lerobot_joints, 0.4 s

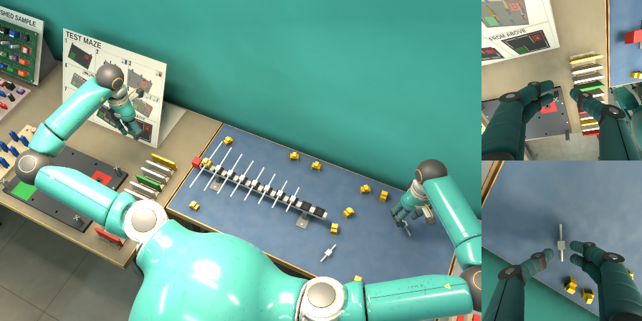R joints 114 93 -81 105 102 -85 -95, 503 -350 52, 0 1 -100, -68 73 0, 24, tips 0 -21 145, 12 20 146, -12 20 146. L joints 131 123 -82 111 -71 105 -88, 362 487 169, 0 1 -100, -28 -96 -1, 24, tips 0 21 145, 12 -20 146, -12 -20 147. Torso joints 338. Base. Camera -244 -263 1262, 49 30 -82, 45 -89 -5
{"right_j1.pos": 114.0, "right_j2.pos": 92.8, "right_j3.pos": -80.7, "right_j4.pos": 105.1, "right_j5.pos": 101.8, "right_j6.pos": -84.9, "right_j7.pos": -95.1, "right_grip.pos": 19, "right_thumb_x.pos": 0.0, "right_thumb_y.pos": -21.2, "right_thumb_z.pos": 145.5, "right_index_x.pos": 11.5, "right_index_y.pos": 20.5, "right_index_z.pos": 146.4, "right_middle_x.pos": -11.5, "right_middle_y.pos": 20.3, "right_middle_z.pos": 146.5, "left_j1.pos": 131.1, "left_j2.pos": 123.4, "left_j3.pos": -82.1, "left_j4.pos": 111.0, "left_j5.pos": -71.4, "left_j6.pos": 105.3, "left_j7.pos": -87.9, "left_grip.pos": 19, "left_thumb_x.pos": 0.0, "left_thumb_y.pos": 21.3, "left_thumb_z.pos": 145.5, "left_index_x.pos": 11.5, "left_index_y.pos": -20.3, "left_index_z.pos": 146.3, "left_middle_x.pos": -11.5, "left_middle_y.pos": -20.3, "left_middle_z.pos": 146.6, "t1.pos": 337.6, "forward.pos": 0.0, "left.pos": 0.0, "turn_left.pos": 0.0}

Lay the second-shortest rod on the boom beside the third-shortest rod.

{"right_j1.pos": 111.0, "right_j2.pos": 92.0, "right_j3.pos": -81.5, "right_j4.pos": 105.4, "right_j5.pos": 99.9, "right_j6.pos": -81.4, "right_j7.pos": -94.7, "right_grip.pos": 19, "right_thumb_x.pos": 0.0, "right_thumb_y.pos": -20.3, "right_thumb_z.pos": 145.4, "right_index_x.pos": 11.5, "right_index_y.pos": 20.6, "right_index_z.pos": 146.4, "right_middle_x.pos": -11.5, "right_middle_y.pos": 20.6, "right_middle_z.pos": 146.5, "left_j1.pos": 131.1, "left_j2.pos": 123.4, "left_j3.pos": -82.1, "left_j4.pos": 111.0, "left_j5.pos": -71.4, "left_j6.pos": 105.3, "left_j7.pos": -87.9, "left_grip.pos": 19, "left_thumb_x.pos": 0.0, "left_thumb_y.pos": 20.6, "left_thumb_z.pos": 145.4, "left_index_x.pos": 11.5, "left_index_y.pos": -20.3, "left_index_z.pos": 146.2, "left_middle_x.pos": -11.5, "left_middle_y.pos": -20.4, "left_middle_z.pos": 146.5, "t1.pos": 337.6, "forward.pos": -0.2, "left.pos": -0.2, "turn_left.pos": 0.0}
